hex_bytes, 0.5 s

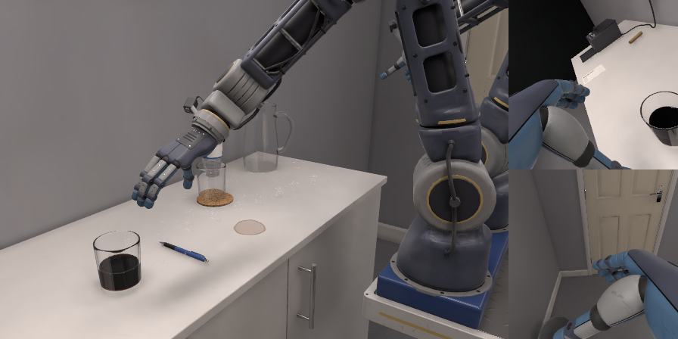R 392 135 1247, -42 61 67, 85 0 53, 81, tips 13 -10 103, 18 89 104, 3 89 105, -11 90 102. L -148 262 683, -32 95 5, 52 14 84, 81, tips 13 18 99, 17 -97 100, 4 -97 102, -11 -97 98. Camera 454, 0 31 95, 100 0 0

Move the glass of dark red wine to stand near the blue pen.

done
